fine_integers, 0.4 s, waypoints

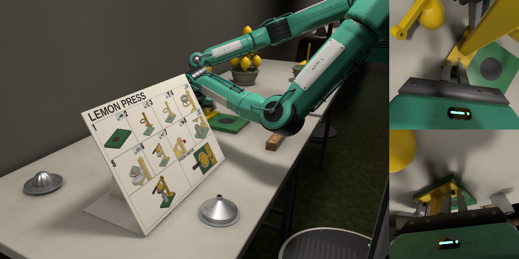R 646 -31 43, -46 25 -85, -47 -88 -1, 15. L 656 80 43, 17 -48 -86, -94 -33 0, 16. Base. Camera 158 1221 500, 38 -84 -39, -91 -41 0
64627,-3098,4322,-28121,7062,7865,1531,65614,7974,4269,22541,-16024,6257,1571,0,0,0

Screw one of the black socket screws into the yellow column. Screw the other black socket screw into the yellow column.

64658,-3178,4213,-25488,12187,6981,0,65632,7875,4209,18880,-19413,5228,0,7,-13,9
